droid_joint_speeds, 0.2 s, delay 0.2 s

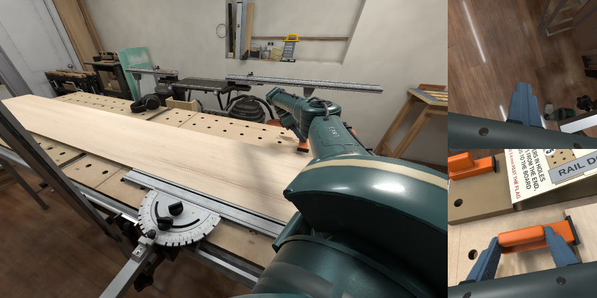R joints 87 66 -98 31 62 -106 -61, 293 -748 67, -64 -26 -72, -38 92 0, 61. L joints 116 54 -101 120 -88 85 56, 436 206 165, 31 1 -95, -16 -98 -7, 0. Torso joints 388. Base. Head -45 35. Camera 92 -62 433, 58 -58 -57, -71 -71 0

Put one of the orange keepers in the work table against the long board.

[-0.02, 0.00, 0.01, 0.02, 0.01, 0.01, 0.02, 0.53, 0.00, 0.00, 0.00, 0.00, 0.00, 0.00, 0.00, 1.00, 0.000, 0.000, 0.000, 0.00, 0.00, 0.00]
